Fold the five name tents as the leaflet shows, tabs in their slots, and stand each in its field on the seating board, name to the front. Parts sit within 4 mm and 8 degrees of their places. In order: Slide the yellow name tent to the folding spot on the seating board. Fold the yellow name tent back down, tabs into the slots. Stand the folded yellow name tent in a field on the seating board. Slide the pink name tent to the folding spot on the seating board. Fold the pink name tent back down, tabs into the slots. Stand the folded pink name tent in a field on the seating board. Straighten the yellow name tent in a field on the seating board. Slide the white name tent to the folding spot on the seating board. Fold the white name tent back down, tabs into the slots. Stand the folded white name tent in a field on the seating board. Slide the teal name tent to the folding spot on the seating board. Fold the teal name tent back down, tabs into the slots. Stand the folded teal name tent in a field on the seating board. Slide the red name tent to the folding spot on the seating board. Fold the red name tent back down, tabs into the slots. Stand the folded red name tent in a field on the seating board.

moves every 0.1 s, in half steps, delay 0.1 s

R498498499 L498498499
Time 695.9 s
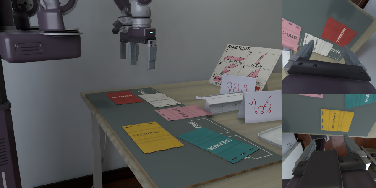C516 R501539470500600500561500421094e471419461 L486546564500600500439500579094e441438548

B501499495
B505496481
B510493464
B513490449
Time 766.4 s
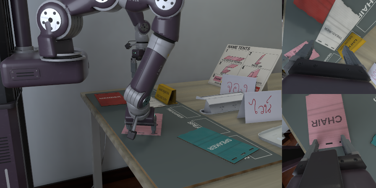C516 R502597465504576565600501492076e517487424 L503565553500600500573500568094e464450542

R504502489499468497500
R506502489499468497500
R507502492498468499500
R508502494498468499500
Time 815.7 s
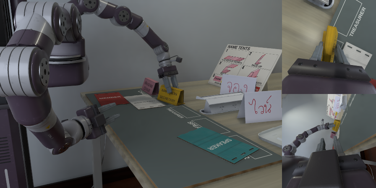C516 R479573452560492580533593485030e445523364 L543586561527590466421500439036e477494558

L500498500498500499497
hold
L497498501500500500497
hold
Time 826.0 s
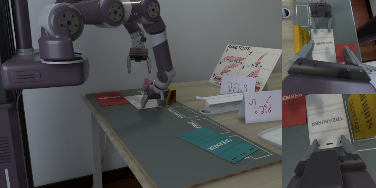C516 R513597542475577559592500538076e504490488 L499562568506577437401497487094e457472569

R502500488
R507502479
R511502468
R514504458
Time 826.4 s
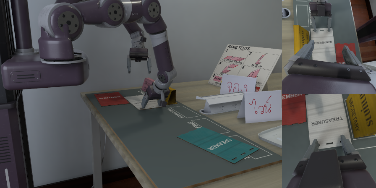C516 R514597540475577559592500538076e505490487 L499562568506577437401497487094e457472570

R522504448
R527504440
R529504434
R529504434
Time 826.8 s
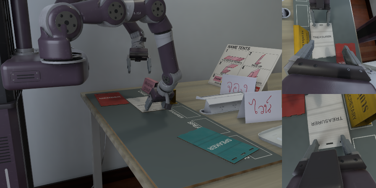C516 R518597531475576560592500538076e509490481 L499562568506577437401497487094e457472570

R529504434 L500498494
R528504431498500499500 L501498490498502499500
R524502432498498499500e515504475 L502498482498504499500e503510492
R515502433498494499500e521502458 L504500476496504499500
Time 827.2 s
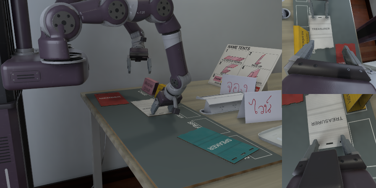C516 R524597518475576560592500538076e515490471 L500562567506577436401497487094e458472569

R504502434498488499500 L504500470496504499500
R494504432498484499500 L505500466494506498500
R490504431498480499500 L506500464494506500500
R488502430500478500500 L507500462494506500500
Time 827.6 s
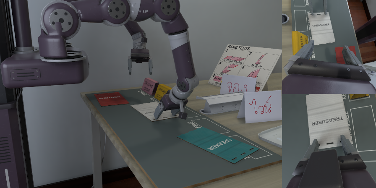C516 R526597504471576558589500545076e518489462 L501563562504575434400497491094e459473567

R484502431500478500500 L507500462494506498500
R479504433498476499500 L508500465494506498500
R473502442498474499500 L506500464494506500500
R471502456500474500500 L506502464494506500500
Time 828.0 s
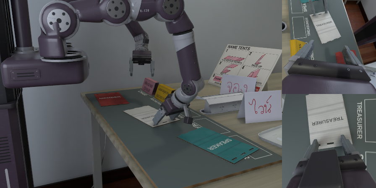C516 R523597490462576552581500559076e520489454 L503563554501572430400497496094e461474564

R471502467500474500500 L508502465494506498500
R471502469498474499500 L507500467494506498500
R470502471500474500500 L506500464494506500500
R470502471500474500500 L506500464494506500500
